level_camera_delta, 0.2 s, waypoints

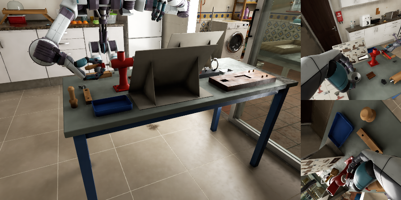R -255 304 930, 84 -7 53, 18 97 -16, 20, tips 22 38 153, 34 77 154, 9 78 155. L 31 98 1318, -31 94 -13, -39 0 92, 30, tips 21 -33 153, 34 -83 155, 9 -83 155. Base. Camera 1230, 1 47 88, 100 -1 0

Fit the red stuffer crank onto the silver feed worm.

R506501501499499500486t505531489i497484495m498485494 L500501500500501500501t500500500i500499500m500500500 B500501500
